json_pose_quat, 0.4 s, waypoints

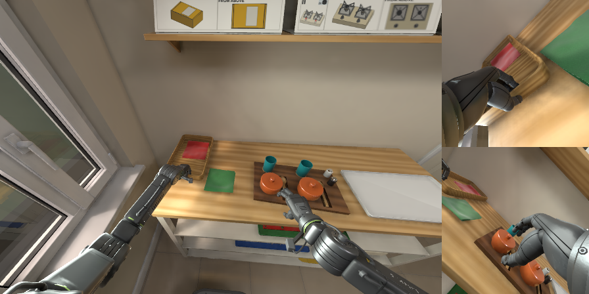R 407 -202 1019, 46 8 -88, 87 15 47, 52, tips 12 7 105, 20 72 105, 5 72 105, -9 34 55, -18 33 50. L 599 216 886, 10 0 -100, -99 6 -10, 0, tips 13 -34 102, 20 -46 104, 4 -46 104, -8 -35 47, -18 -35 43. Base. Head 4 42. Camera 136 5 1529, 74 5 -67, 7 -100 0
{"right": {"position": [0.407, -0.202, 1.019], "rotation": [0.156, 0.624, 0.743, 0.184], "gripper": 0.052, "thumb": [0.012, 0.007, 0.105], "index": [0.020, 0.072, 0.105], "middle": [0.005, 0.072, 0.105], "ring": [-0.009, 0.034, 0.055], "little": [-0.018, 0.033, 0.050]}, "left": {"position": [0.599, 0.216, 0.886], "rotation": [0.034, -0.685, 0.727, -0.036], "gripper": 0.000, "thumb": [0.013, -0.034, 0.102], "index": [0.020, -0.046, 0.104], "middle": [0.004, -0.046, 0.104], "ring": [-0.008, -0.035, 0.047], "little": [-0.018, -0.035, 0.043]}, "base": [0.000, 0.000, 0.000], "head": [0.070, 0.732]}

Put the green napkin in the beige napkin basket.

{"right": {"thumb": [0.013, 0.007, 0.105], "little": [-0.017, 0.033, 0.049]}, "left": {"position": [0.606, 0.199, 0.884], "rotation": [0.038, -0.705, 0.707, -0.036], "thumb": [0.017, -0.054, 0.093], "index": [0.017, -0.034, 0.099], "middle": [0.004, -0.036, 0.099], "ring": [-0.009, -0.036, 0.047]}}
